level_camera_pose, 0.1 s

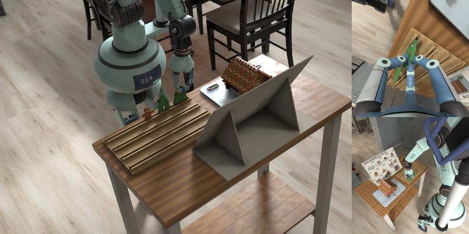R -104 999 1422, -14 99 -10, 57 0 -82, 1, tips 0 -11 146, 4 5 145, -6 4 144. Base. Camera 1080, -8 62 78, 99 12 0
R474750606486599490557500418001t500500500i500500500m500500500 B500500500

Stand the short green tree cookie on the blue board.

R474745606486599490557500418019t500522486i476483479m522487482
